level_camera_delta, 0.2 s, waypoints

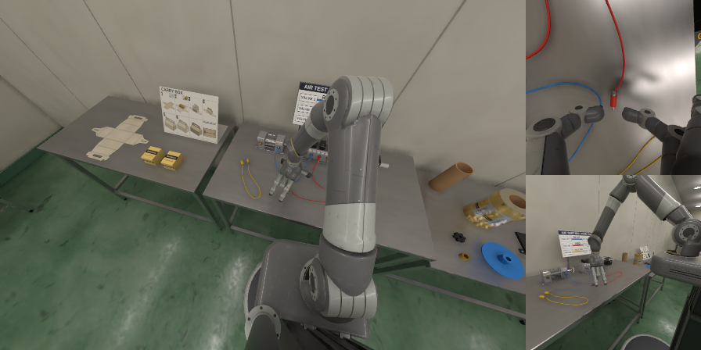R 144 825 511, 0 100 0, -61 0 -79, 27, tips 0 -26 158, 30 125 156, 0 24 160, -30 125 157. Base. Camera 889, 0 83 56, 100 0 0

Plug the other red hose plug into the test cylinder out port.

R498501499500500500499t500500500i500500499m500500500r500500500 B500500500
